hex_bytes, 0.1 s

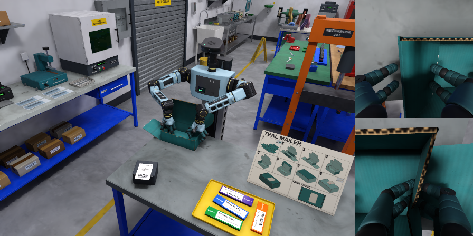R -43 933 1354, 5 100 -4, -89 6 44, 0, tips 19 -4 130, 19 10 127, -19 5 125, -19 -9 129. L 145 899 1245, -9 99 5, -89 -10 45, 57, tips 19 36 119, 19 -36 119, -19 -37 119, -19 37 119. Base. Camera 950, 1 51 86, 100 -2 0

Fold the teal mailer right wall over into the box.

800800800800800800FFF8008008008008008008008008008008008008018008078138007FF7E5800800800800800800800800800800800800800800800
